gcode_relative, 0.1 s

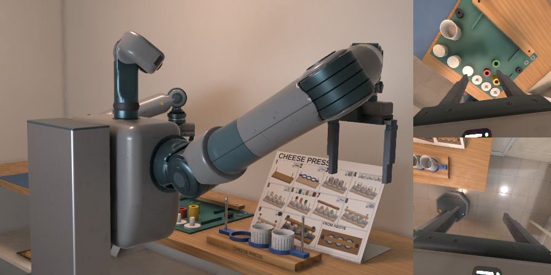R 352 -481 330, 0 0 -100, 0 -100 0, 128. L 583 412 183, 0 -1 -100, 75 -66 1, 85. Base. Camera -814 -1181 592, 69 71 -14, 72 -70 1

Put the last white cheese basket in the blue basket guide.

T2 G91 G1 X3.3 Y22.6 Z-4.7
